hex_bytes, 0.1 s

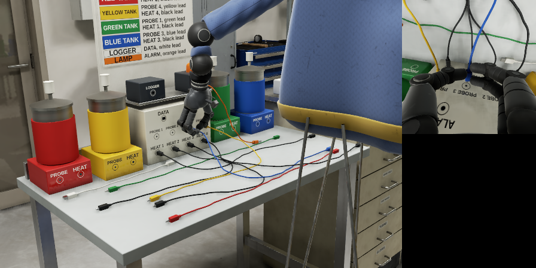R -34 474 1639, -11 96 26, -71 11 -70, 5, tips 0 -15 159, 15 11 159, -15 13 160. Base. Camera 575, -1 28 96, 100 3 0

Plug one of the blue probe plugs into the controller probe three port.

7E9800809800800800FFF800800800800800800800800800800800800
